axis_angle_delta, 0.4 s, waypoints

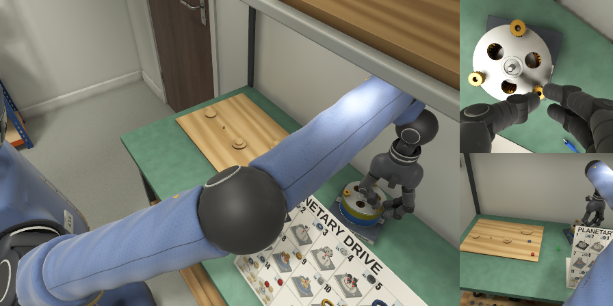R 875 -471 117, 0 0 -100, 54 -84 0, 6, tips 0 -7 173, 15 17 174, -15 26 178. Base. Camera 293 -747 844, 34 62 -71, 87 -49 -2

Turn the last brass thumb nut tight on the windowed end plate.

position: 0.1 -0.3 -0.2; rotation: 0.01 0.01 1.00 19.9; gripper: 3.4; thumb: 0.0 -2.6 0.2; index: 0.0 0.7 0.3; middle: 0.0 0.1 0.0
base: 0.0 0.0 0.0
